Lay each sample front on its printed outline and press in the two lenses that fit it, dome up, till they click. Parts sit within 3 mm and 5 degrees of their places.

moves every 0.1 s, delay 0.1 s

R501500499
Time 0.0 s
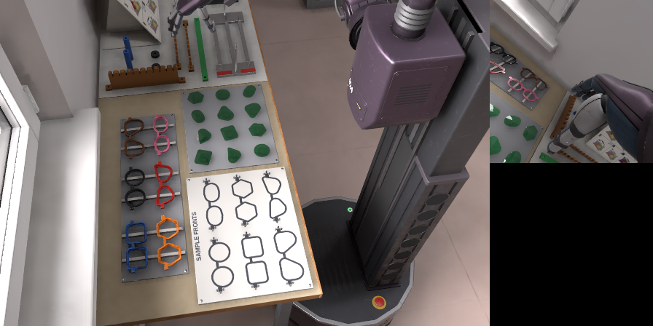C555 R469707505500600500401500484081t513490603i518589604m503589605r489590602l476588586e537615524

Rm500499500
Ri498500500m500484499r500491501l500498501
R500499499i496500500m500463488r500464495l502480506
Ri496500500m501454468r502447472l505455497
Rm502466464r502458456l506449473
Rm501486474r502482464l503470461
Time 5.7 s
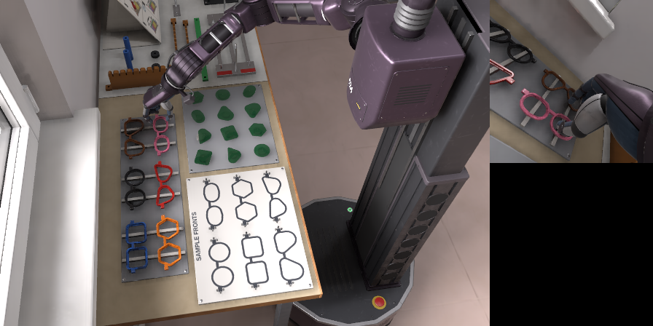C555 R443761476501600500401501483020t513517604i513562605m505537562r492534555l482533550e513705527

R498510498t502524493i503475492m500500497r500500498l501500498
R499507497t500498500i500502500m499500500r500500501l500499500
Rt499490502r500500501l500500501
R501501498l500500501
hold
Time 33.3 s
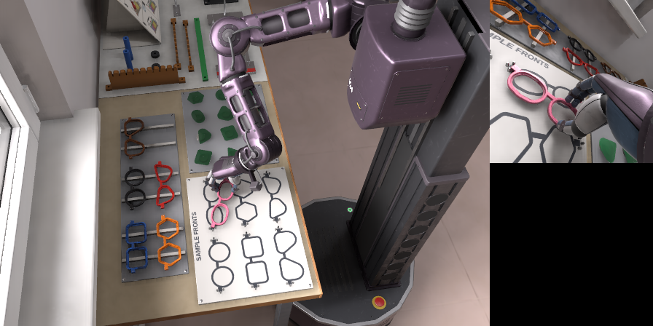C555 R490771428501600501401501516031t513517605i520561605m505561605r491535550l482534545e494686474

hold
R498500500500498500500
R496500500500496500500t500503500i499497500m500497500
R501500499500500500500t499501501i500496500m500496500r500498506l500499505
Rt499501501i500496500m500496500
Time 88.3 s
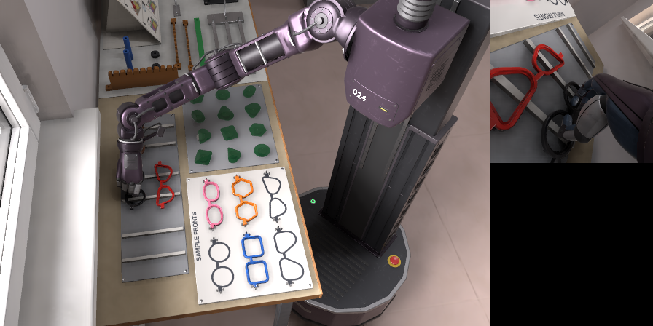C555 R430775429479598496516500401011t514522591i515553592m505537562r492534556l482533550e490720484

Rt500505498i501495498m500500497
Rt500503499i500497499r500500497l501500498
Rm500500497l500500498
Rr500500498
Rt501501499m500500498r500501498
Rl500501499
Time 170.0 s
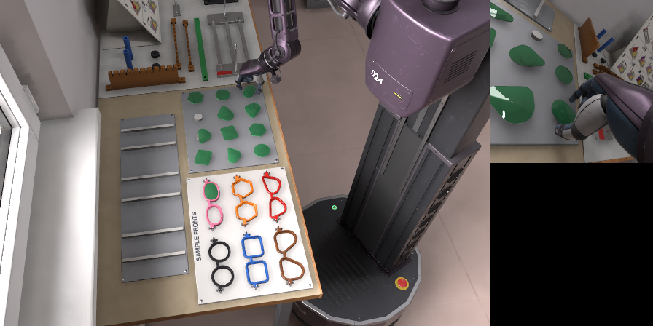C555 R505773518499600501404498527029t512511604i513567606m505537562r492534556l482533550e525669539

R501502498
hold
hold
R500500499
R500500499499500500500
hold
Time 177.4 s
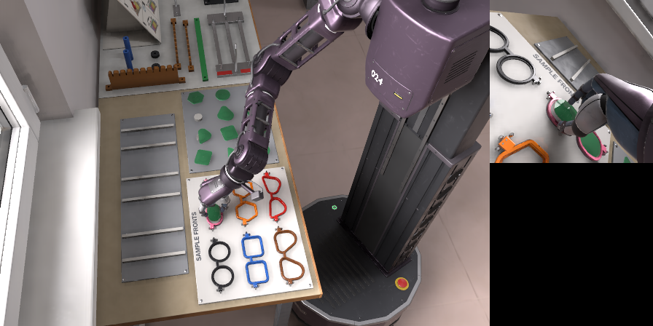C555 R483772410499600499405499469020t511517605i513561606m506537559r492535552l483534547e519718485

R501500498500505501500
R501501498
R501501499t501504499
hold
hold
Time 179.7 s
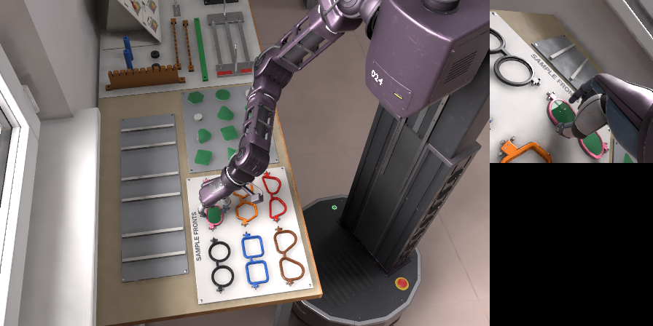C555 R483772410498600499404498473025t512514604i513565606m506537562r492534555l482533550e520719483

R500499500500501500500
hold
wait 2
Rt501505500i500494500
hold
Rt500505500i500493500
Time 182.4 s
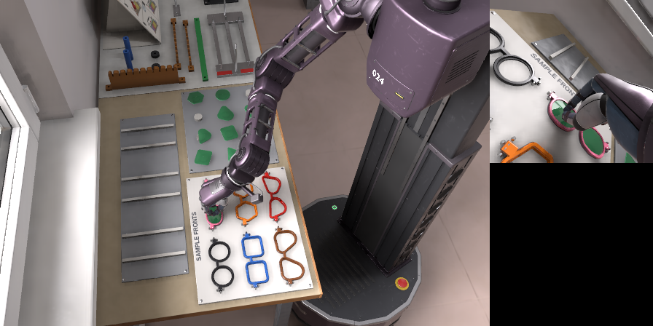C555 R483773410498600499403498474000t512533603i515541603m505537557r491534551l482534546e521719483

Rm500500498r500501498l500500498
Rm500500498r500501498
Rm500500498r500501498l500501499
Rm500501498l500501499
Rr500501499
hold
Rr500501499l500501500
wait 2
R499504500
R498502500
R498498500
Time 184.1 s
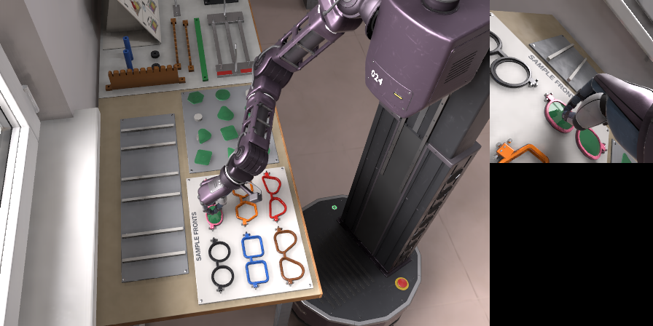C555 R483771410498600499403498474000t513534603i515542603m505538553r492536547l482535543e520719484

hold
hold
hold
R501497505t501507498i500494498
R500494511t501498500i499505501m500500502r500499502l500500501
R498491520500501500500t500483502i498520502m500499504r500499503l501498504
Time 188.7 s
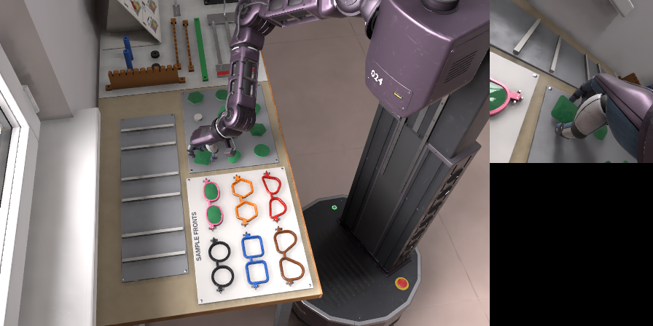C555 R474774455498600501402497519026t513513605i513566606m505537563r492533555l482533550e509697509

Rt500503499i500497499m500500499l501500499
Rm500500498r500501498
Rm500500497l500501498
Rt500503500
hold
R501499499
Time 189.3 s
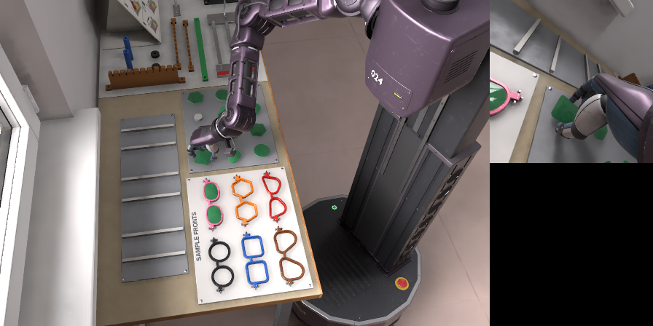C555 R474774455498600501402497519025t513513604i512565605m505537560r492534553l482533548e509697509

R501497500
R500495500
R500494499
R500493498
R502491495
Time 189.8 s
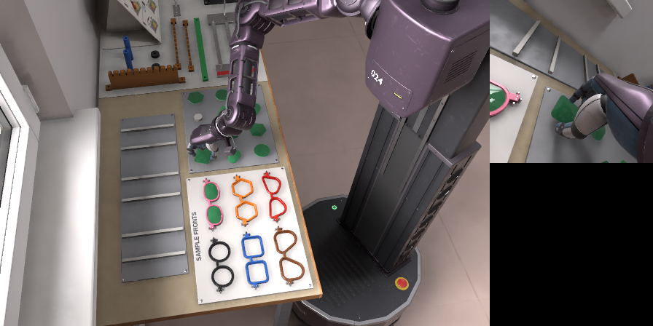C555 R474772455498600501402498519025t513513604i512565605m505537560r492534553l482534548e509697510

R504491490
R506491483
R508493477500499500500e484493482
R511495474500498500500e469479471
R511497474501497500500e464471464
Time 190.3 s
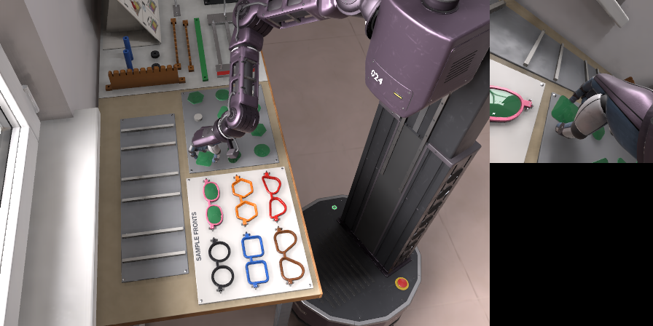C555 R476768449498600501402498518025t513513604i512565605m505537560r492534553l482534548e506696506

R512499476501497499500e470474461
R514498472500496499500e475476455
R517498464500495500500e479480447
R518498458501494500500e485484442
R519500457501494500500e493490445
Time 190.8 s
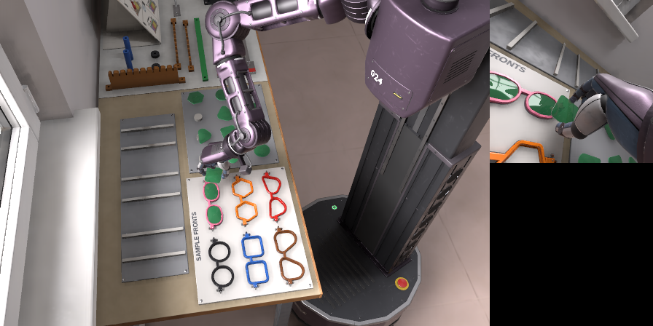C555 R484767432497600500401497510025t513513604i512565605m505537560r492534553l482534548e491683477

R519500456500494499500e499493449
R519499457500494499500e503497453
R519499458500494500500e506499458
R519500458500493500500
R520500458500493500500e511504464
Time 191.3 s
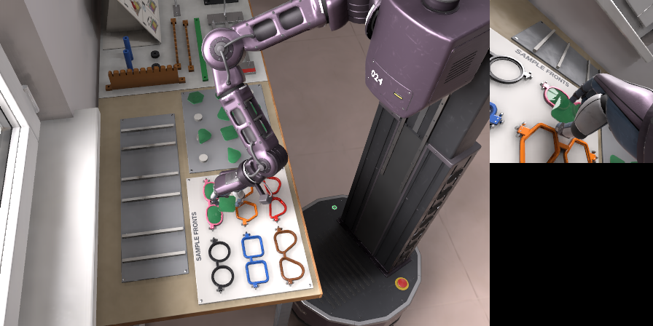C555 R493767412498600501400498501025t513513604i512565605m505537560r492534553l482534548e492681457

R520500459500494500500
R519500458500494500500
R519501457500494500500e517506467
R518501458499494500500
R518501461499494500500
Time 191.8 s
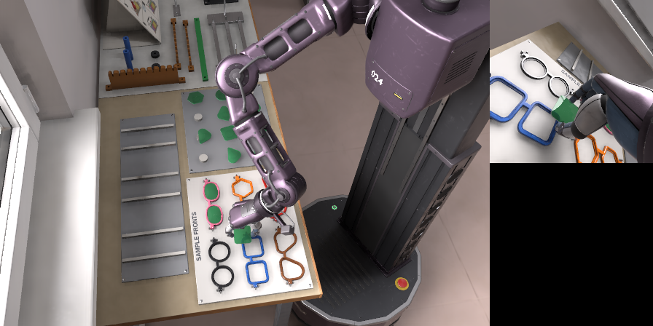C555 R502768391498600501401498489025t513513604i512565605m505537560r492534553l482534548e500684440

R515503468500495500500
R512506474e517506480
R509507481
R508506486
R506504490e509510497
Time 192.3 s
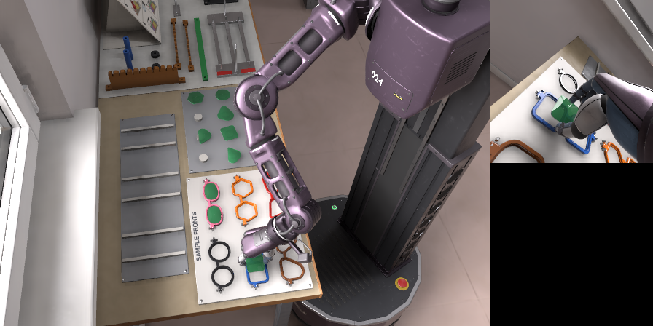C555 R509770375498600501401498483025t513513604i512565605m505537560r492534553l482534548e509687428

R504503493
R502502496
hold
hold
hold
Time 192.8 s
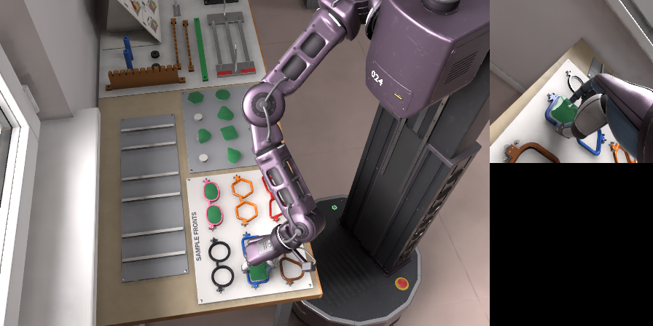C555 R511772372498600500401498483025t513513604i512565605m505537560r492534553l482534548e512690427

R500500500e500505504
R499501500500501499500
R499502501
R500502501
hold
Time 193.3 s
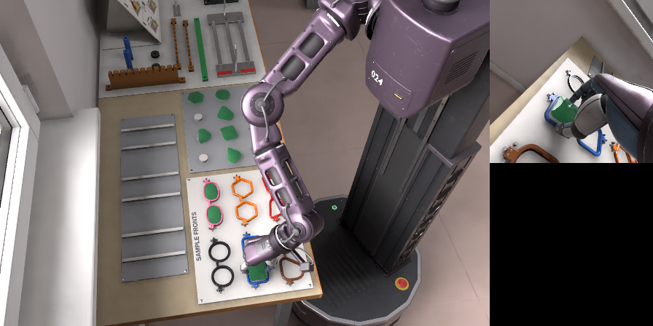C555 R510773372499600500401499484025t513513604i512565605m505537560r492534553l482534548e512692428

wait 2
Rt499501500i500499500r500500499
Rt500499500i500499500r500500501
Rt500498500i500502500r500500501
Rt500498500i500503500r500500501
Rt500498500r500500499
Ri500501500r500500499
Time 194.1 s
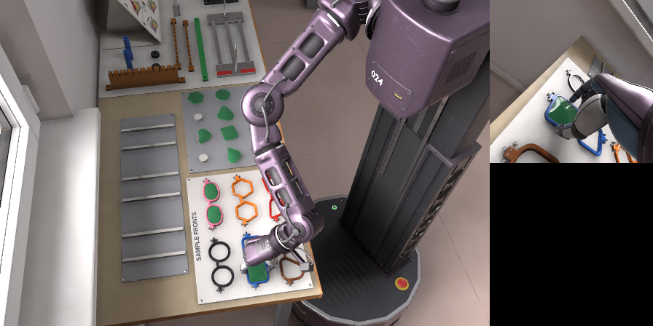C555 R510773372499600500401499484028t513512604i512567605m505537560r492534554l482534548e512692428

hold
Rm500500501r500500501l500500501
Rm500500502
Rr500500502
Rm500500502l500500501
R501499500i500501500l500499501
R500496500
R500494500
R500496500
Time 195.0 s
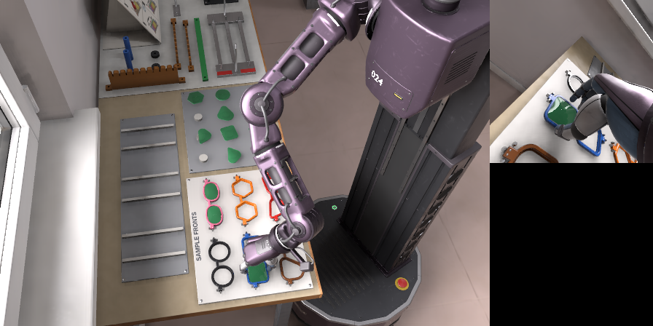C555 R510771372499600500401499484030t512510604i512569605m505537562r492534555l482533550e511691428

hold
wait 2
Rt500505500i500495500
hold
Rt500505500i500495500
Rt500504500i500496500
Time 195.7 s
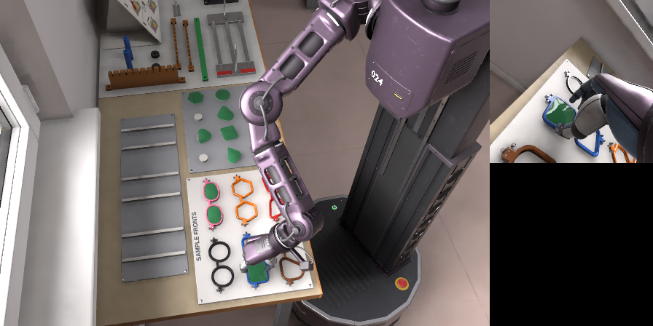C555 R510771372499600500401499484025t513514604i512565605m505537562r492534555l482533550e511691429

Rt500504500i500496500
Rt500504500i500496500
Rt500504500i500496500
Rt500504500i500496500
Rt500504500i500496500
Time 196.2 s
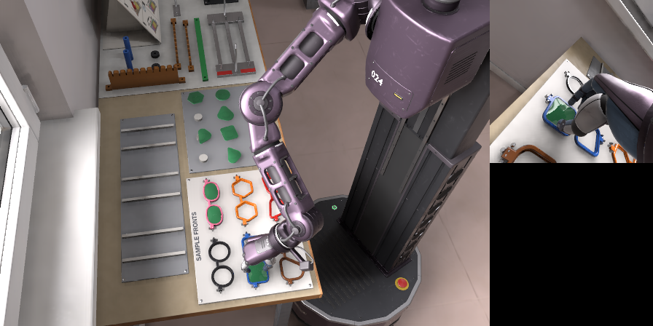C555 R510771372499600500401499484016t513519605i513560605m505537562r492534555l482533550e511691429

Rt500504500i500496500
Rt500504500i500496500
Rt500504500i500496500
Rt500504500i501496500
Rt500504500i501495500
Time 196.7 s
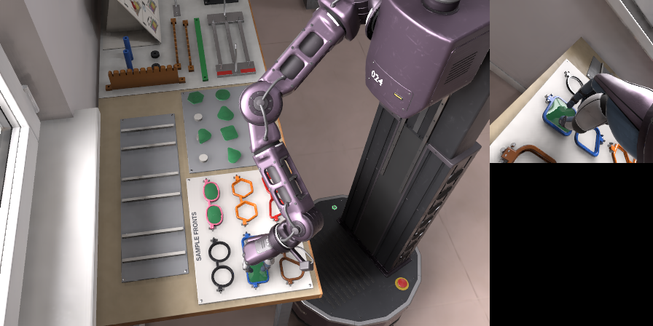C555 R510771372499600500401499484007t513525605i513554605m505537562r492534555l482533550e511691429

Rt500505500
Rt500502500i500499500
Rt500506498i500494498m500500499r500500499
R501501500t500502499i500498499m500499500r500499500
R501503500t500506498i501494498m500500499r500500499l501500499
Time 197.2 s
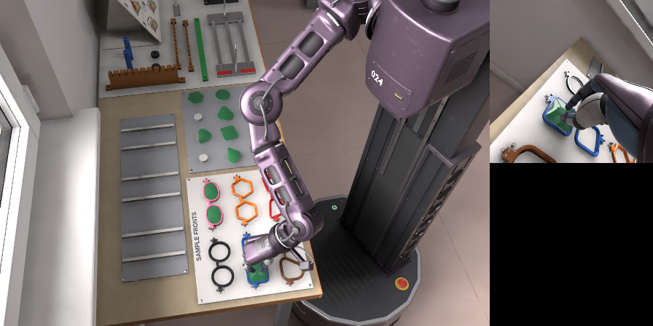C555 R510771372499600500401499484000t513531604i514548605m505537562r492534555l482533550e511691429

R501504500t501509497i502492497m500500497r500500497l501500498
R501504500t501510497i502491497m500500497
R501505500i501492497m500500497l501500498
R501506500t501508497m500500497r500500498l501500498
R500505500t501508497r500500498
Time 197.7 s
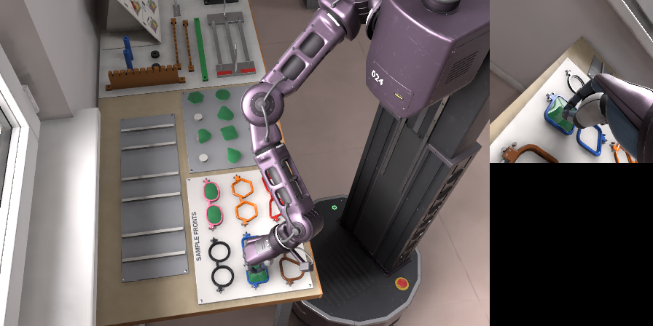C555 R510772372499600500401499484000t513536603i515544604m505537559r492534552l483533548e512692428

Ri501492497m500500497r500500498l500500498
Rr500500498l500500498
Rm500500498r500500498
Rt502509497m500500498r500501498l500501499
Rl500501499
R500506501m500501498
Rr499501499l500501499
R500507501
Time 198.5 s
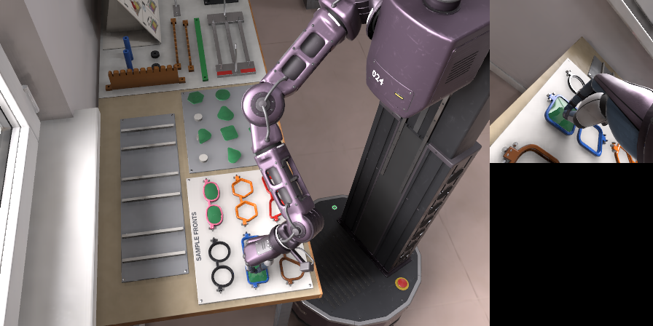C555 R510772372499600500401499484000t512536603i514544604m505538553r492535548l482534544e512692428

Rt502508497
R500506501r500501499
hold
R500505501l500501500
Ri501493497
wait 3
Ri502492497
Rt502509497
hold
hold
Rt501508497i500492497
Rt500507497i500493497
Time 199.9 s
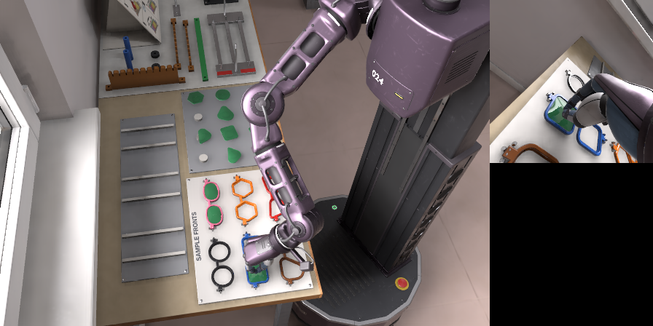C555 R510772372499600500401499484000t513536603i515544604m505538553r492536547l482535543e512692429

R500503500t501503498i500496498m500499502r500500501l500500501
R500500500t500497500i499503500m500500504r500498505l501498504
R500496501t500492502i498507502m500499508
R501493501m500500505r500499506l500499503
R501494501m500500502
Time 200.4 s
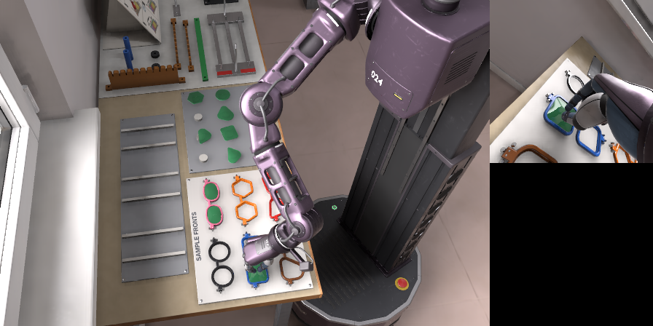C555 R510771372499600500401499484001t512530604i513550606m505537559r492534552l482534547e511691429

Rm500500502r500500503l500500501
Rm500500502l500500501
Rl500500501
Rm500500502l500500501
R501498503t500490500i499510500m500500501l501499502
R500495509t500480500i499520500
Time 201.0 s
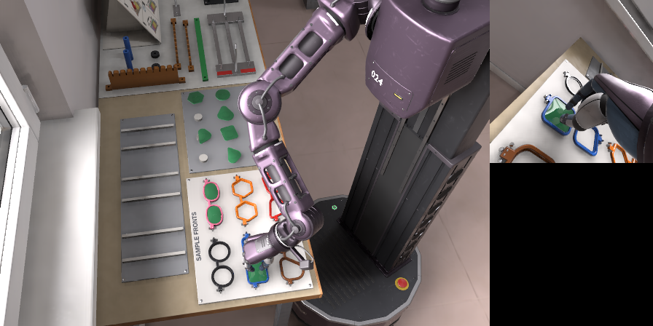C555 R510771372499600500401499484004t512528605i513551606m505537562r492534555l482534549e511691429

R498493516
R496493522i500511499e484488513
R494494529500499500500e481485516
R494496537500498500500e479486522
R494498543501497500500
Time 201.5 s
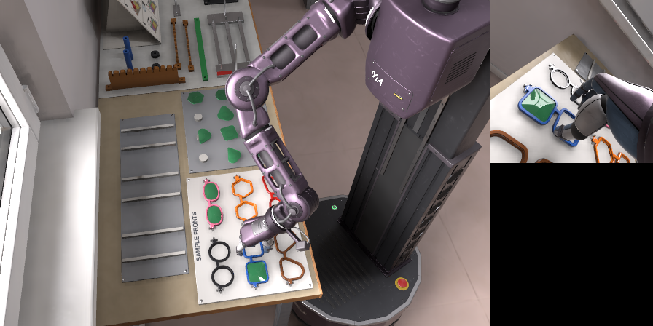C555 R508767385499600500402499482033t512508605i512571605m505537562r492534555l483533550e502686437

R495499546501497500500e481490530
R495500546500497500500
R495500546500497500500e485491534
R495501546501497500500
R494501545501497500500
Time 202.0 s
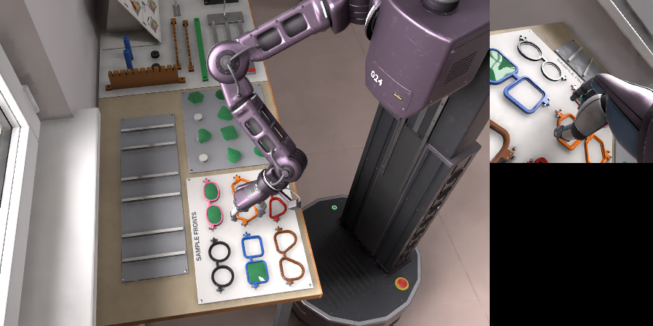C555 R504767407499600500403499477033t512508605i512571605m505537562r492534555l483533550e494682451

R494501545500497500500
R494500545500497500500e495498549
R494500546500497500500e500503559
R494500545500497500500e507506566
R494500544500497500500e513504567
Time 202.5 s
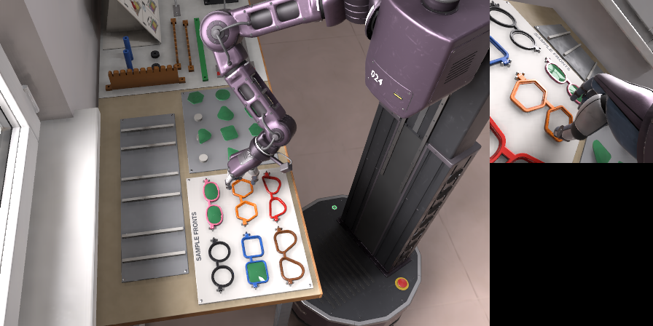C555 R500768431499600500404499472033t512508605i512571605m505537562r492534555l483533550e490681475

R494500546500497500500e518501567
R494499545500497501500e522497564
R494499544500497501500e525493558
R493499543500497500500
R493500544500497500500
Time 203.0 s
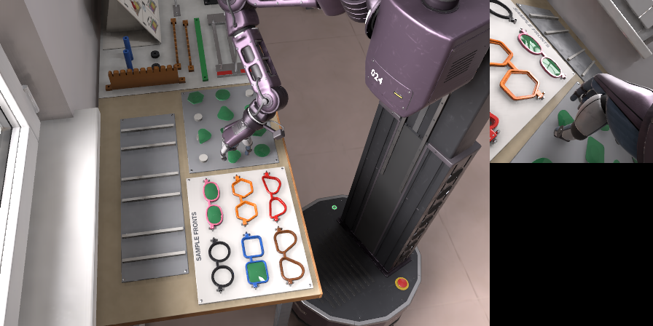C555 R496767454498600500406499467033t512508605i512571605m505537562r492534555l483533550e499681508

R493501540500497500500
R495504535
R496506528500499500500
R497506522
R497506516
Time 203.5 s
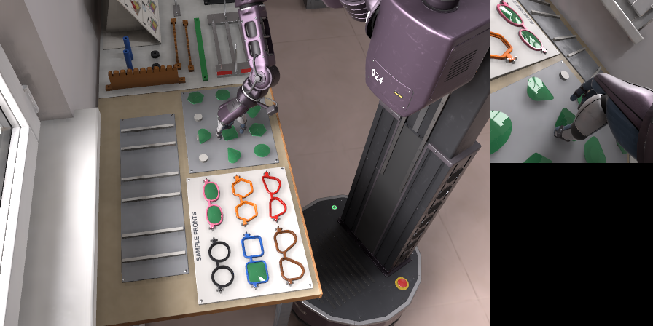C555 R493769472499600500407499463033t512508605i512571605m505537562r492534555l483533550e507673523

R498506511
R499504507
hold
hold
hold
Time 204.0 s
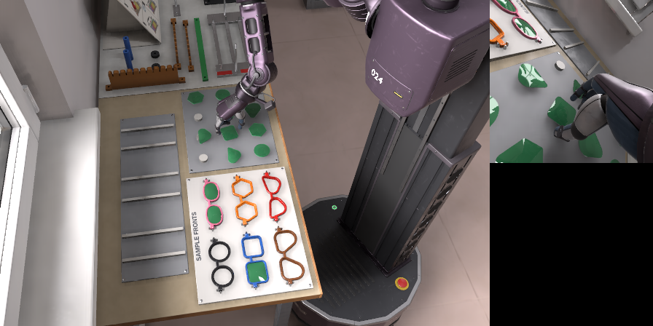C555 R492771477499600500407499463033t512508605i512571605m505537562r492534555l483533550e509672525

hold
hold
R500500498
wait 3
R500502499
R499504499
R499505499
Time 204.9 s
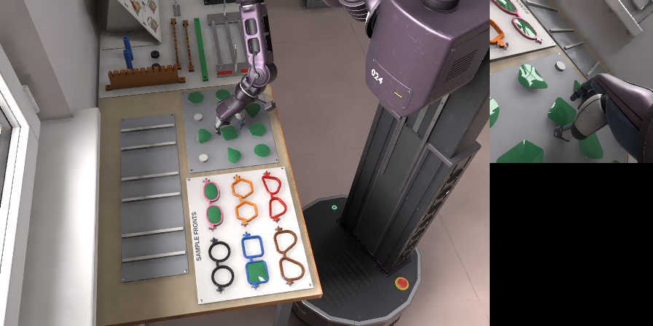C555 R491772477499600500407499463033t512508605i512571605m505537562r492534555l483533550e508673524

R499504499500500501500
R500503499
hold
hold
R500500500
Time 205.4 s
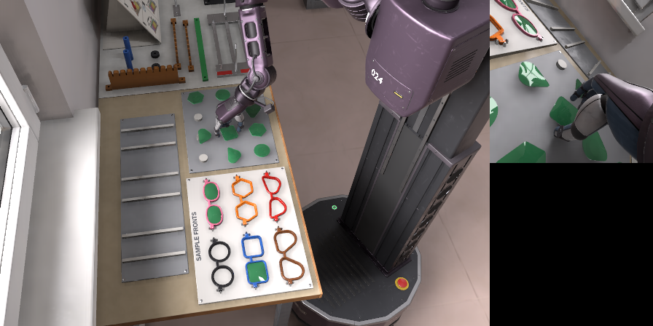C555 R491773477498600500407498463033t512508605i512571605m505537562r492534555l483533550e508674524

hold
hold
R501500499
hold
R501502499
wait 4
Rt500505500i500495500
hold
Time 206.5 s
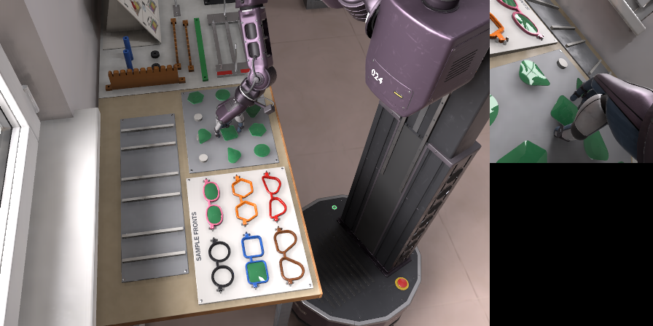C555 R491774477498600500407498463033t512508605i512571605m505537562r492534555l483533550e508675523

Ri500495500
Rt500504500i500495500
Rt500504500i500495500
Rt500501500i500499500
Rt501503499i501497500m500500499r500500499l500500499
Rt500504499i501496500m500500498r500500498l500500498
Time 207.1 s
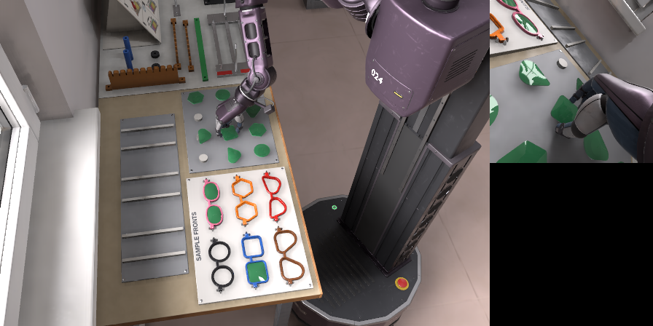C555 R491774477498600500407498463026t512513605i512565605m505537562r492534555l483533550e508675523

Rm500500497
Rr500500498
Rl500501499
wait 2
R500498499
R500496499
